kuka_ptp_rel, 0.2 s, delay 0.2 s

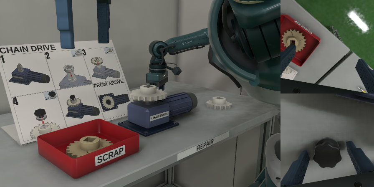R joints 72 73 -87 107 -99 78 -142, 405 -365 872, 0 0 -100, 5 100 0, 68. L joints -23 131 47 118 130 -86 51, 348 229 1153, 0 0 -100, 0 100 0, 110. Torso joints 405. Base. Camera 75 676 1183, 35 -90 -25, -93 -36 -1

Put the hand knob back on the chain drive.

R: PTP_REL {A1 -0.01, A2 -0.08, A3 -0.08, A4 0.19, A5 -0.57, A6 0.12, A7 0.37}
R: GRIP(28.3)
